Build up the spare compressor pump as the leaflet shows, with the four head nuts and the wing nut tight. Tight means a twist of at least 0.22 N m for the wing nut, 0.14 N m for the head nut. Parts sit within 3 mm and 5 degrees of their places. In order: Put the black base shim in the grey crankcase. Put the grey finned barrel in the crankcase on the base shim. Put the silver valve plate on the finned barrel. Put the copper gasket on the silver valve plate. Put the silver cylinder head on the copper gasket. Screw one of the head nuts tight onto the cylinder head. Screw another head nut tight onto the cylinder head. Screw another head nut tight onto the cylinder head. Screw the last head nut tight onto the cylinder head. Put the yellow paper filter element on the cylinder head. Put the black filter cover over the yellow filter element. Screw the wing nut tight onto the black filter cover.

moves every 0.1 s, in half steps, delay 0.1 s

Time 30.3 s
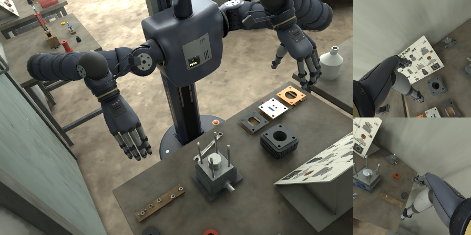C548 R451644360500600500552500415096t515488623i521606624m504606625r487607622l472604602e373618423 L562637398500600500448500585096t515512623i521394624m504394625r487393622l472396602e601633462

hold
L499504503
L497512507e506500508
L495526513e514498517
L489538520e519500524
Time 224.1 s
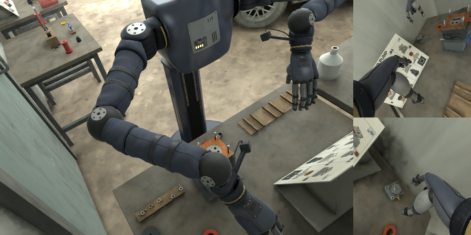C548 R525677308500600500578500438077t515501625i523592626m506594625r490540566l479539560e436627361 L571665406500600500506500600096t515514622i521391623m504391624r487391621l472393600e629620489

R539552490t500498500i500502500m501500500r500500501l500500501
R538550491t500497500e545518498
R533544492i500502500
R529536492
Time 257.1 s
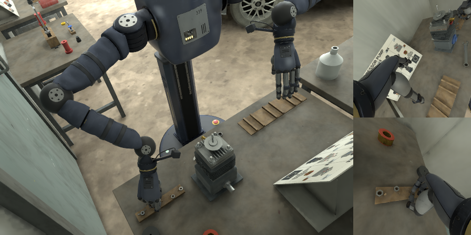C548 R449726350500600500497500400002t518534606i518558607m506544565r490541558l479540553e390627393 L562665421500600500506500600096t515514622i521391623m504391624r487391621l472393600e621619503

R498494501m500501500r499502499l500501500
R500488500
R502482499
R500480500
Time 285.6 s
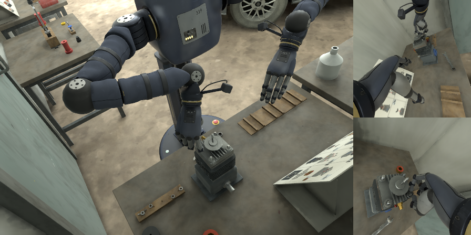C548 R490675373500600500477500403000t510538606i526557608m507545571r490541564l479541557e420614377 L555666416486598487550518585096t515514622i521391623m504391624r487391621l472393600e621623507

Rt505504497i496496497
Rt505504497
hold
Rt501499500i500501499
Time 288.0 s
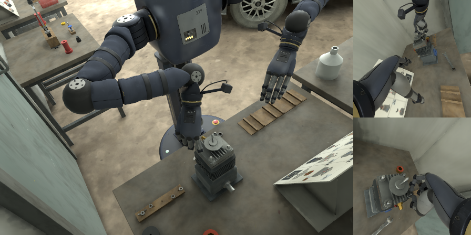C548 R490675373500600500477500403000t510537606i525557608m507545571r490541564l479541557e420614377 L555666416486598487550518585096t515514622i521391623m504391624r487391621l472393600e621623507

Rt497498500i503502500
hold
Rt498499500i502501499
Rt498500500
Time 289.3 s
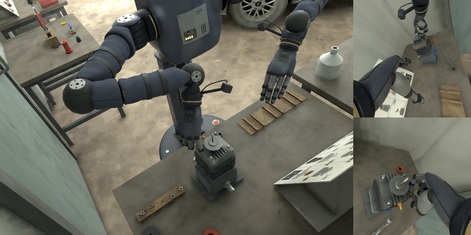C548 R490675373500600500477500403000t509539606i526556608m507545571r490541564l479541557e420614376 L555666416486598487550518585096t515514622i521391623m504391624r487391621l472393600e621623507

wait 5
Rt502503498i499497498
Rt499499499i501500499
Rt497497500i503503500
Rt498497500i502504500
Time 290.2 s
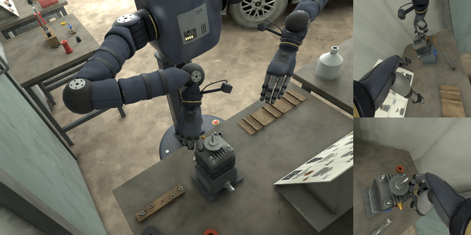C548 R490675373500600500477500403000t509538605i527556608m507545571r490541564l479541557e420614377 L555666416486598487550518585096t515514622i521391623m504391624r487391621l472393600e621623507

Rt502496500i498505500
Rt507497500i493505500
Rt509497500i491503500
Rt499500500i501500500
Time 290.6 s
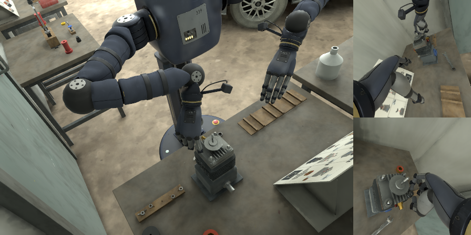C548 R490676373500600500477500403004t510534605i525562608m507545571r490541564l479541557e420614376 L555666416486598487550518585096t515514622i521391623m504391624r487391621l472393600e621623507

Rt501498501i499500500m500499502r500500501
Rt503497501i496501500m500499503l500499502
Rt505497501r500499501l500499503
Rt503504500i498495500r500499501l500499502
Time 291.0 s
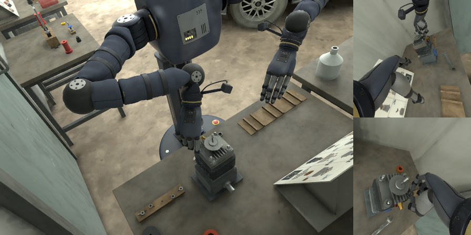C548 R490676373500600500477500403007t514532606i521563608m507544573r490541565l479540557e420614376 L555666416486598487550518585096t515514622i521391623m504391624r487391621l472393600e621623507

Ri500495500
Ri500495500
Rt500502500i499500500
Rt500499499i500498499
Rt501501498i501496497m500500497r500500497l500500497
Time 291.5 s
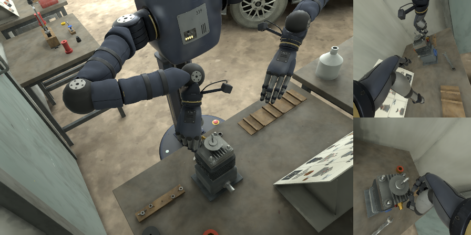C548 R490675373500600500477500403002t517535607i518560608m507544574r490540566l479539559e420614377 L555666416486598487550518585096t515514622i521391623m504391624r487391621l472393600e621623507

Ri501496498
Rt501502499i501496498m500500497r500500497
Rt500503499m500500497r500500497l501501498
Rm500500497l501501498
Rm500500497r500500497l500501498
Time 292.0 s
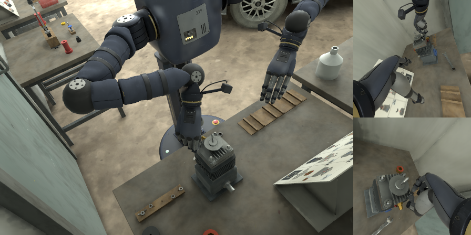C548 R490676373500600500477500403002t518534605i519559607m507544570r490540562l479540556e420614377 L555666416486598487550518585096t515514622i521391623m504391624r487391621l472393600e621623507

Rm500500497r500501497l500500498
Rm500500497l500500498
Rl500501498
hold
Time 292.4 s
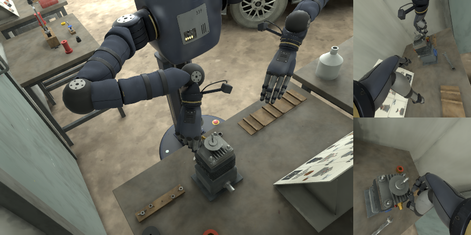C548 R490676373500600500477500403002t518534606i519559607m507544566r490541558l479540553e420614377 L555666416486598487550518585096t515514622i521391623m504391624r487391621l472393600e621623507

Rm500501499r499501499
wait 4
Ri500498499m500500501r500500501l500500501
Rt500498500i500504500m500500502r500500502l500500502
Ri501505500m500500503r500499503
Rt496498500i504504500m500500503l501499502
Rt492500500i507500500r500500502
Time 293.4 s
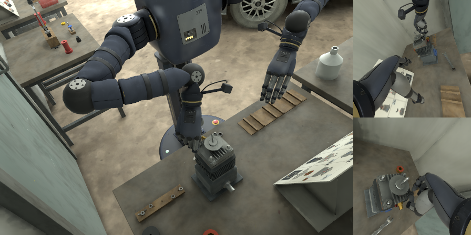C548 R490676373500600500477500403005t518533605i519562607m507545566r490541559l478541554e420614376 L555666416486598487550518585096t515514622i521391623m504391624r487391621l472393600e621623507

Rt490501500i509497500m500500502l501500502
Rt493502500i506495500r500500502l500500501
Rt498504500i502495500m500500502l500500501
Rt503506499i498494499
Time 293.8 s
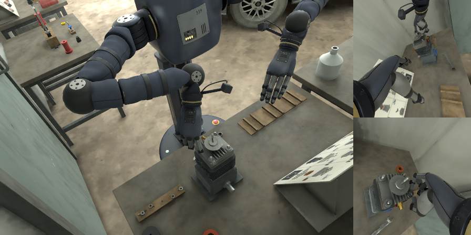C548 R490676373500600500477500403004t508534605i528561607m507545569r490541562l479541556e420614376 L555666416486598487550518585096t515514622i521391623m504391624r487391621l472393600e621623507

Rt505507499i496493498
Ri496495498r500500501l500500501
Rt504503499
Ri497497498
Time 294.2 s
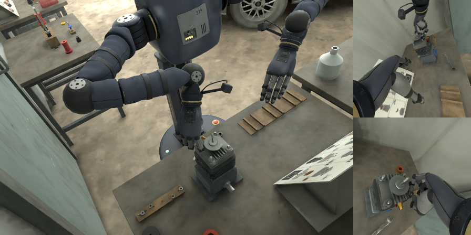C548 R490675373500600500477500403000t509538606i527556608m507545570r490541563l478541557e420614376 L555666416486598487550518585096t515514622i521391623m504391624r487391621l472393600e621623507

Rt505502498i496497498m500500501
Rt506502498
Rt506503498i496497498
Rt506503498i496496498
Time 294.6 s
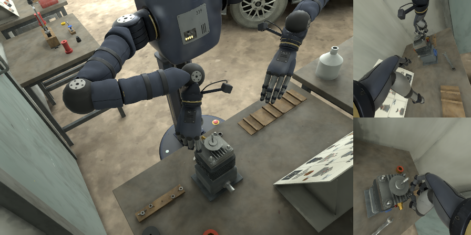C548 R491675373500600500477500403000t513536606i523558608m507545571r490541563l478541557e420614376 L555666416486598487550518585096t515514622i521391623m504391624r487391621l472393600e621623507

Rt505504498
Rt505504498i499496498
Rt502499500i499501500
Rt502498499i499504500
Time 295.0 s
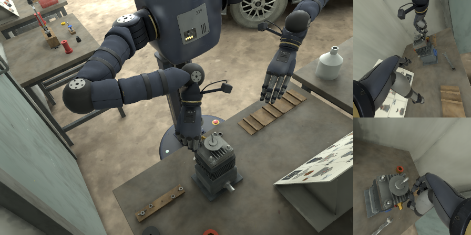C548 R490675373500600500477500403002t518535606i519558608m507545571r490541563l478541557e420614377 L555666416486598487550518585096t515514622i521391623m504391624r487391621l472393600e621623507

Rt501497499i499506500
Rt498498500i502504500
Rt493499500i506501500
Rt489501500i509497500
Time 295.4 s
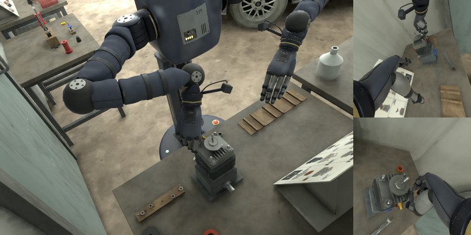C548 R490676373500600500477500403007t519532605i518564608m507545571r490541563l478541557e420614376 L555666416486598487550518585096t515514622i521391623m504391624r487391621l472393600e621623507

Rt490502500i509496500
Rt495503500i505495499
Rt500505500i499494499
Rt504507499i495493498
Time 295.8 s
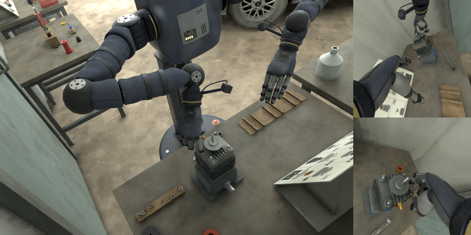C548 R490676373500600500477500403003t507534605i529560608m507545571r490541563l478541557e420614376 L555666416486598487550518585096t515514622i521391623m504391624r487391621l472393600e621623507

Rt506505499
hold
Ri497496498
Rt505503498i497496498
